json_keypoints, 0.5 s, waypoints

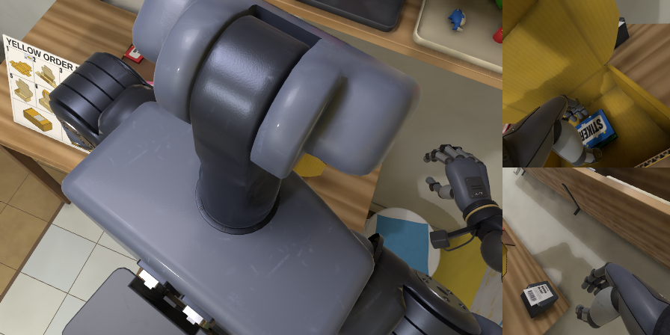R 450 -223 1109, 40 35 -85, 63 57 53, 30, tips 15 24 124, 21 69 125, 4 70 125, -12 70 122, -28 72 109. L 275 111 834, 0 0 -100, -98 -21 0, 66, tips 15 -6 125, 21 -87 125, 4 -87 126, -13 -87 122, -28 -89 109. Base. Camera -58 -62 1812, 36 18 -91, 59 -80 8
{"right": {"points": [402.0, -265.1, 1211.0, 433.9, -237.2, 1096.0, 465.6, -208.8, 1122.6], "thumb": [14.6, 24.4, 123.9], "index": [21.0, 69.3, 125.3], "middle": [4.3, 69.8, 125.3], "ring": [-12.5, 69.9, 121.7], "little": [-27.8, 72.0, 109.4]}, "left": {"points": [275.0, 110.4, 953.8, 233.2, 101.6, 833.7, 317.1, 119.7, 833.9], "thumb": [14.9, -6.1, 124.5], "index": [20.6, -86.8, 125.5], "middle": [3.7, -87.1, 125.6], "ring": [-12.7, -87.0, 121.9], "little": [-27.6, -89.2, 109.2]}, "base": [0.0, 0.0, 0.000]}

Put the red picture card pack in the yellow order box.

{"right": {"points": [402.2, -265.2, 1210.9, 434.1, -237.3, 1095.9, 465.8, -209.0, 1122.5], "thumb": [14.7, 24.4, 123.9], "index": [21.0, 69.2, 125.2], "middle": [4.3, 70.2, 124.9], "ring": [-12.5, 70.4, 121.2], "little": [-27.6, 71.4, 109.4]}, "left": {"points": [271.8, 113.0, 1001.7, 229.1, 103.6, 881.7, 314.9, 122.9, 881.8], "thumb": [14.8, -4.8, 124.5], "index": [20.6, -87.9, 125.5], "middle": [3.7, -88.3, 125.6], "ring": [-12.7, -89.0, 121.8], "little": [-27.9, -91.3, 108.5]}, "base": [0.1, 0.0, 0.000]}
